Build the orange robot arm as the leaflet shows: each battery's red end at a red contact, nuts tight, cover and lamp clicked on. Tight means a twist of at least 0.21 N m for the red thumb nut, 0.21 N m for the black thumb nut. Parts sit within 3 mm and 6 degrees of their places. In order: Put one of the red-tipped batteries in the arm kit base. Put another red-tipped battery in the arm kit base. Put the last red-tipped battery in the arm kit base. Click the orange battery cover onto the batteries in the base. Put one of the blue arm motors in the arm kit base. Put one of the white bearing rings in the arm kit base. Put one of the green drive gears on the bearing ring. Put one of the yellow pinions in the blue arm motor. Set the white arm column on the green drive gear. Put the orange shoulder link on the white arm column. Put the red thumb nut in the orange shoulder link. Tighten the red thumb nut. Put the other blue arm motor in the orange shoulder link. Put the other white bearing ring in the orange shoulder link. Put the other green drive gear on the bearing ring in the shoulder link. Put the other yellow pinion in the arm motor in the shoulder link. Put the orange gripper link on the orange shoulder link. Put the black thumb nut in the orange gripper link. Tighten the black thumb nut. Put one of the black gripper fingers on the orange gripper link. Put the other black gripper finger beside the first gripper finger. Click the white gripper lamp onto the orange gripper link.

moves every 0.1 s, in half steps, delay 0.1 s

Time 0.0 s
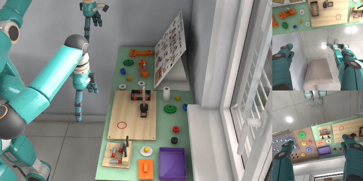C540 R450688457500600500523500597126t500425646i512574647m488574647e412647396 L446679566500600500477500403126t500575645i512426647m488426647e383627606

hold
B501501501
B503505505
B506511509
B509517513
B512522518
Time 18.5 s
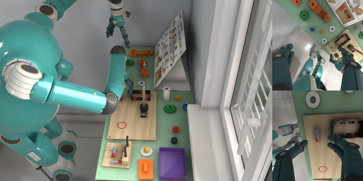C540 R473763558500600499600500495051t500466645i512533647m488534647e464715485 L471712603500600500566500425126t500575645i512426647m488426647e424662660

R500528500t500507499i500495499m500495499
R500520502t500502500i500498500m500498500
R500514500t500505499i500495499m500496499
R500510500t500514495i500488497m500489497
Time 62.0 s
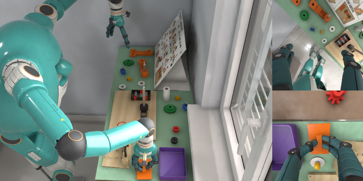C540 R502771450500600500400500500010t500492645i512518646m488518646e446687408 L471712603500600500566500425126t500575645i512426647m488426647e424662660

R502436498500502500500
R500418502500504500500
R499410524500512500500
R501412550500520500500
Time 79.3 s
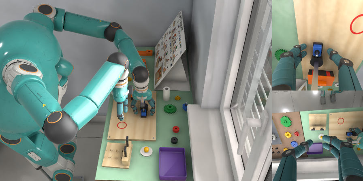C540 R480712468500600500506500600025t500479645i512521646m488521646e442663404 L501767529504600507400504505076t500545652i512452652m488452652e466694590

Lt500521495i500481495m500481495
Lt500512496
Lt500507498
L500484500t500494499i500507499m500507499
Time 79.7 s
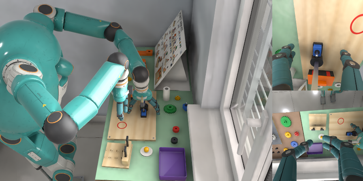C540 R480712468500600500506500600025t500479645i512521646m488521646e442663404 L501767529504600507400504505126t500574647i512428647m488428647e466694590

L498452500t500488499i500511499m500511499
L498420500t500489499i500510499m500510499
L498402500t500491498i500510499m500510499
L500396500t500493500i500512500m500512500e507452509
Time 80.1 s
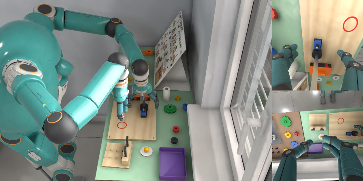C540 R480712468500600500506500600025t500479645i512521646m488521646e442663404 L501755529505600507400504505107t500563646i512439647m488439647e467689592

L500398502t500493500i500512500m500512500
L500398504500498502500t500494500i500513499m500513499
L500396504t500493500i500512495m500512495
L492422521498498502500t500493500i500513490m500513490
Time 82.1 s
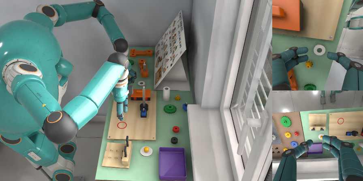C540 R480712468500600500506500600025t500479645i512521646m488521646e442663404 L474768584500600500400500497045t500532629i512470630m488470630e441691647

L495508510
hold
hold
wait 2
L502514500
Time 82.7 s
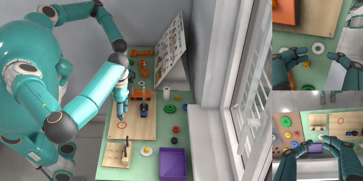C540 R480712468500600500506500600025t500479645i512521646m488521646e442663404 L473770586500600500400500496045t500532629i512469630m488470631e438691649

L502526500
L500528500
L500524498
L500520500
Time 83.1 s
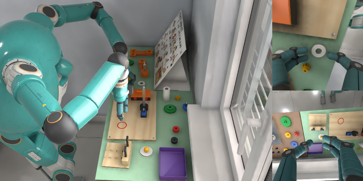C540 R480712468500600500506500600025t500479645i512521646m488521646e442663404 L474775586500600500400500496045t500532629i512469630m488470631e438694648

L500514500
L500508500
L500506500
hold
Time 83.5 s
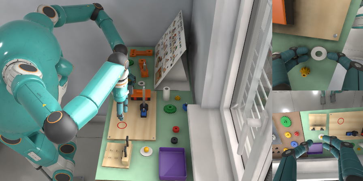C540 R480712468500600500506500600025t500479645i512521646m488521646e442663404 L474777586500600500400500496045t500532629i512469630m488470631e438696648

hold
Lt500494500i500504500m500504500
Lt500493500i500511500m500511500
hold
Li500505500m500505500
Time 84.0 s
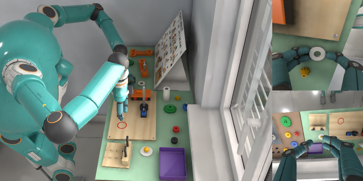C540 R480712468500600500506500600025t500479645i512521646m488521646e442663404 L474778586500600500400500496034t500526629i512475630m488476630e438696648

L500502500t500501500i500499500m500499500
Lt500499499i500500499m500501499
Lt500498498i500501499
Lt500496499i500503499m500503499
hold
L500502500
Lm500503499
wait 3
L500484500
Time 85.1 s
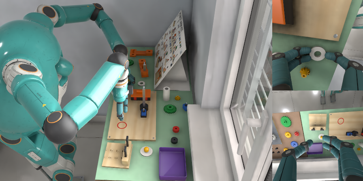C540 R480712468500600500506500600025t500479645i512521646m488521646e442663404 L474778586500600500400500496032t500526629i512477630m488477630e438696648

L498462498
L503436490
L510416481500498500500
L524412460500496500500
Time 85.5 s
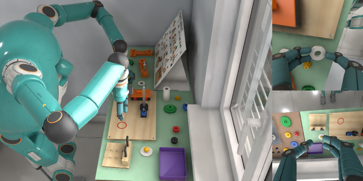C540 R480712468500600500506500600025t500479645i512521646m488521646e442663404 L474768585500600500400500496032t500526630i512477630m488477630e439692648

L536420442500492502500
L544436424500490502500
L549444415500490500500
L550448413500490500500
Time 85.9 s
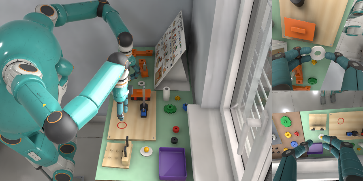C540 R480712468500600500506500600025t500479645i512521646m488521646e442663404 L482752571500600500400500490031t500526630i512477630m488477630e448687641

L547448415500490500500
L545448414498492500500
L547448415498492500500
L542458424500492498500
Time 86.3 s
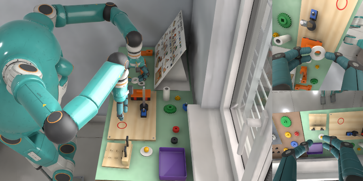C540 R480712468500600500506500600025t500479645i512521646m488521646e442663404 L493740553499600499401499483031t500526630i512477630m488477630e460684623

L535470435500494498500
L527488451
L522502468
L512504485
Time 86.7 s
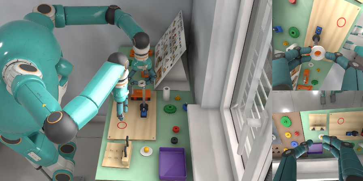C540 R480712468500600500506500600025t500479645i512521646m488521646e442663404 L500735540500600500402500480031t500526630i512477630m488477630e466680608

hold
hold
hold
L500502500
hold
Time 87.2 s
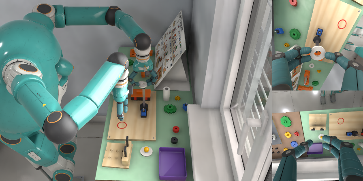C540 R480712468500600500506500600025t500479645i512521646m488521646e442663404 L501735539500600499402500480031t500526630i512477630m488477630e467680606

hold
hold
L502500502500498502500
L506502503500498504500
L504508502
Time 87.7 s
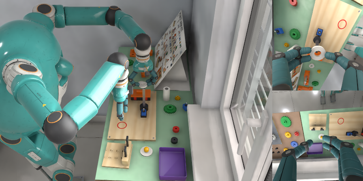C540 R480712468500600500506500600025t500479645i512521646m488521646e442663404 L501736539500600499402500479031t500526630i512477630m488477630e467681606

L502516500500500502500
L502522500
L502524498
L500522498
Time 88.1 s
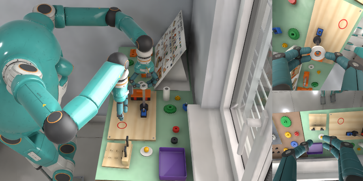C540 R480712468500600500506500600025t500479645i512521646m488521646e442663404 L502739539498600499402498479031t500526630i512477630m488477630e467682605

L500518500
L500518502
L500524502
L500536500
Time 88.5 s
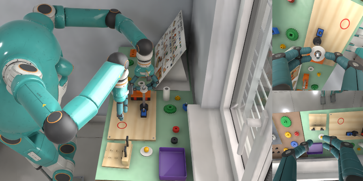C540 R480712468500600500506500600025t500479645i512521646m488521646e442663404 L502743539498600499402498479031t500526629i512478630m488478630e466684605

L502544500
L502550502
L502552502
L500544500
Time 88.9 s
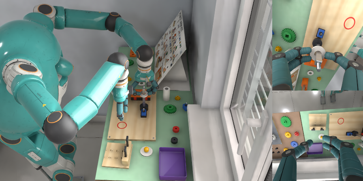C540 R480712468500600500506500600025t500479645i512521646m488521646e442663404 L502752539498600499402498479031t500526630i512478630m488478630e466689604

L500530500
L500518500
L500512500t500496498i500502500m500502500
hold
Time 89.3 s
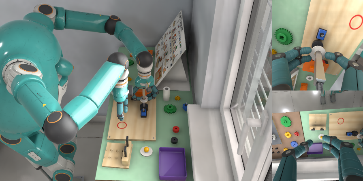C540 R480712468500600500506500600025t500479645i512521646m488521646e442663404 L502759539498600499402498479031t500526630i512478630m488478630e465692604

hold
L500502500
hold
Lt500497499
L500500500t500499500i500501500m500501500
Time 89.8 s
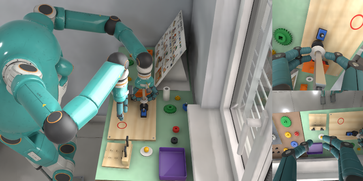C540 R480712468500600500506500600025t500479645i512521646m488521646e442663404 L502759539498600499402498479031t500526629i512477631m488478630e465693604

L500498500t500501500i500499500m500499500
Lt500502500i500497500m500498500
L500498504t500504500i500496500m500496500
L495488528500496500500t500505500i500495500m500495500
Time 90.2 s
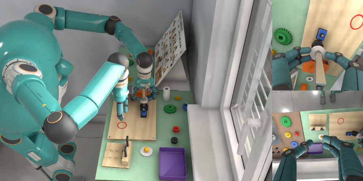C540 R480712468500600500506500600025t500479645i512521646m488521646e442663404 L502759539498600499402498479033t500527629i512476631m488476631e465693604

L488480559500494500500i500495500m500494500
L480482588500490500500i500496500
L479490604500486500500
L480492609500484500500
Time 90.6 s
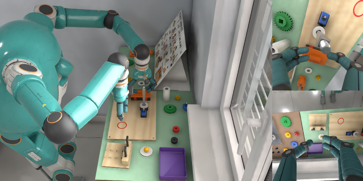C540 R480712468500600500506500600025t500479645i512521646m488521646e442663404 L499756554499600499404498473043t500531629i512471631m488471631e462691615

L480492609500482500500
L480492609500480500500
L478494610502478502500
L478494612502478502500
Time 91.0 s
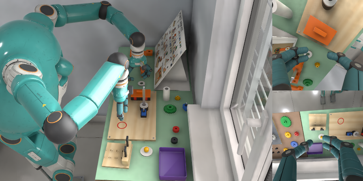C540 R480712468500600500506500600025t500479645i512521646m488521646e442663404 L494754577499600499408499460044t500531629i512470631m488470631e452688636

L478494610500478500500
L476494610500478500500
L476494608502478500500
L479492606502478500500
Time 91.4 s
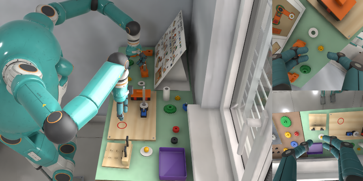C540 R480712468500600500506500600025t500479645i512521646m488521646e442663404 L489753601499600499416499445044t500531629i512470631m488470631e438682652

L478492608500478500500
L480490609500480500500
L480494609502482500500
L483514605502484500500
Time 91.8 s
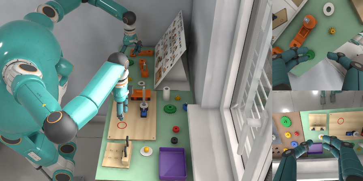C540 R480712468500600500506500600025t500479645i512521646m488521646e442663404 L484751625500600499426499433044t500531629i512470631m488470631e423676661

L484538593500486500500
L487558561500490500500
L493566531502494500500e500518500
L495560510
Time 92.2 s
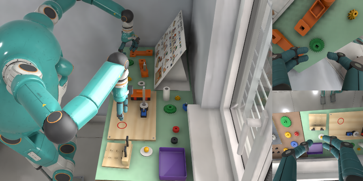C540 R480712468500600500506500600025t500479645i512521646m488521646e442663404 L481760642499600499433499426044t500531629i512470631m488470631e415674665

L498546502
L498524500
hold
hold
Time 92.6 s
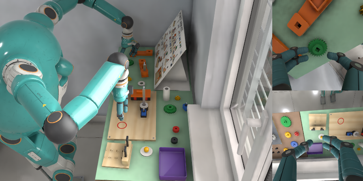C540 R480712468500600500506500600025t500479645i512521646m488521646e442663404 L480768642499600500433500426044t500531629i512470631m488470631e416678664

L502500500
hold
hold
hold
L498512500t500496500i500501500m500501500
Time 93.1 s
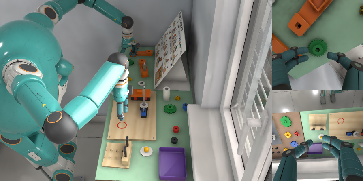C540 R480712468500600500506500600025t500479645i512521646m488521646e442663404 L480768642499600500433500426044t500531629i512470631m488470631e416678664

L498526500t500494499i500503499m500503499
L498530502t500497500i500501500m500501500
L498524502t500497499i500502499m500502499
L498518500t500502500i500501500m500501500
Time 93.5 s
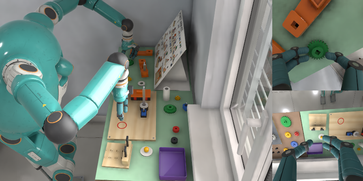C540 R480712468500600500506500600025t500479645i512521646m488521646e442663404 L480773643499600500433500426038t500527629i512472630m488472630e417680664

L500514500
L500510500t500502501
L500506500
hold
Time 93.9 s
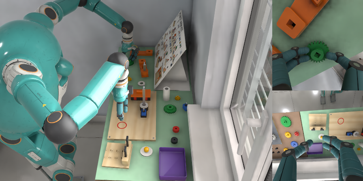C540 R480712468500600500506500600025t500479645i512521646m488521646e442663404 L480776642499600500433500426039t500529629i512473630m488472630e418682664

L500502500
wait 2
Lt500495500i500504501m500505501
hold
Li500505500
Lt500497500i500505500m500505500
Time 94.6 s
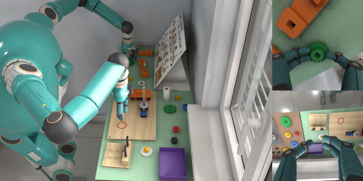C540 R480712468500600500506500600025t500479645i512521646m488521646e442663404 L480776642500600500433500426032t500525629i512475630m488476631e418682664

L500500500498500500500i500505500m500505500
Lt500498500
Lt500501500i500499500m500501500
Lt500499498i500500499m500501499
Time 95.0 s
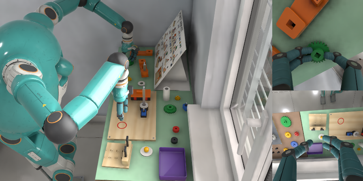C540 R480712468500600500506500600025t500479645i512521646m488521646e442663404 L480776642500600499433499426026t500523630i512480631m488480631e417682664

Lt500497498i500502499m500502499
Lt500496498i500504499m500503499
Lt500495499i500505499m500505499
hold
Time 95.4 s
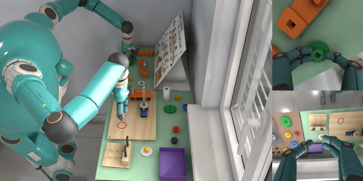C540 R480712468500600500506500600025t500479645i512521646m488521646e442663404 L480776642500600499433499426025t500523629i512481630m488480630e417682664

Lt500497499i500503499m500504499
hold
hold
L500486496
L503470490
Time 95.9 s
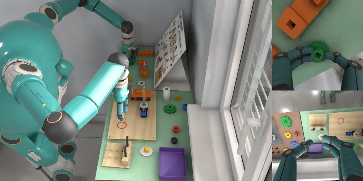C540 R480712468500600500506500600025t500479645i512521646m488521646e442663404 L480776642500600500433499426025t500523629i512481630m488481631e417682664

L508460467500502498500
L510456441500504500500
L517456419500506500500
L520458408500508500500
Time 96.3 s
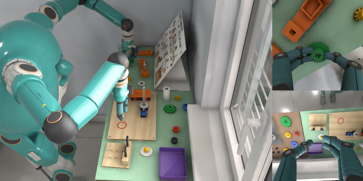C540 R480712468500600500506500600025t500479645i512521646m488521646e442663404 L481768635500600500432500427025t500523629i512481630m488481631e418680663

L519462401500510500500
L519464399500510500500
L518464403500510502500
L518462403500512502500
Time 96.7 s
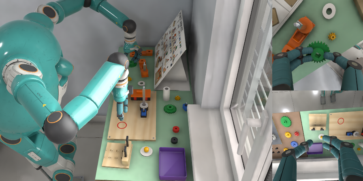C540 R480712468500600500506500600025t500479645i512521646m488521646e442663404 L486759615501600500427500432024t500523629i512481630m488481631e428682659

L520462404500512500500
L520462404500512500500e560500450
L520462404500512500500e560496444
L521464402500512500500
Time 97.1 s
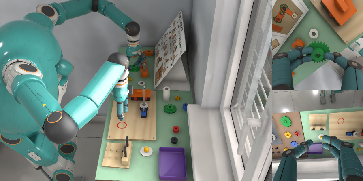C540 R480712468500600500506500600025t500479645i512521646m488521646e442663404 L490751594500600500421500438024t500523629i512481630m488481631e441683649

L519466399500512500500
L519466399500512500500
L521466402500512498500
L520464404500510498500
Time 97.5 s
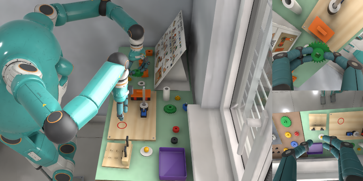C540 R480712468500600500506500600025t500479645i512521646m488521646e442663404 L495743572500600500416500446024t500523629i512481630m488481631e454683634

L520464406498510500500
L520466410498508500500
L517472419500506500500
L514478429500506498500
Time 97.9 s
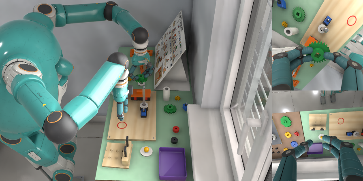C540 R480712468500600500506500600025t500479645i512521646m488521646e442663404 L499736552500600500412500452024t500523629i512481630m488481631e463681617

L512494447
L508508465
L504510482500500500500
hold
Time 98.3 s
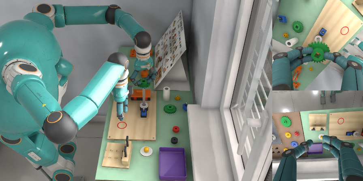C540 R480712468500600500506500600025t500479645i512521646m488521646e442663404 L502734540501600500411501454024t500523629i512481630m488481631e467679606

hold
hold
hold
L500508502
L500518502502502498500
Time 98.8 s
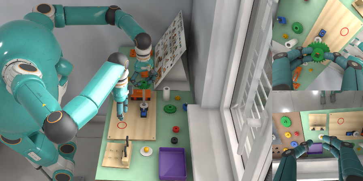C540 R480712468500600500506500600025t500479645i512521646m488521646e442663404 L502734539501600500411501454024t500523629i512481630m488481631e467680605

L500524502
L500524498
L500520498
L500516500
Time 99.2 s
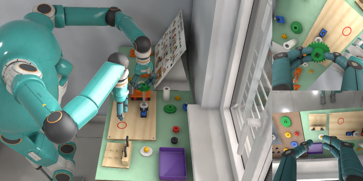C540 R480712468500600500506500600025t500479645i512521646m488521646e442663404 L502739539502600501411502455024t500523629i512481630m488481631e467682605

L500520502
L500526502
L500536500
L500544500
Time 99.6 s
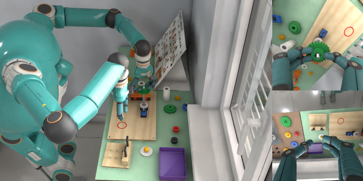C540 R480712468500600500506500600025t500479645i512521646m488521646e442663404 L502744539502600501411502455024t500523629i512481630m488481631e466684605

L498552500
L498554500
L500546502
L500532502
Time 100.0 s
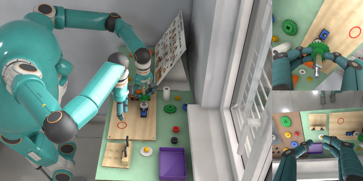C540 R480712468500600500506500600025t500479645i512521646m488521646e442663404 L502754539502600501411502455024t500523629i512481630m488481631e465689604

L500520502t500497500m500504498
L500514500
L500508500i500503498
hold
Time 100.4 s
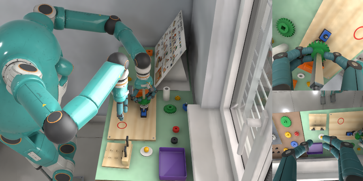C540 R480712468500600500506500600025t500479645i512521646m488521646e442663404 L502759539502600501411502455025t500523630i512481630m488481631e465692604

hold
L500502502t500498499i500502499m500502499
Lt500500499i500500501m500500501
Lt500502500i500498500m500498500
L499500506t500503500i500497500m500497500
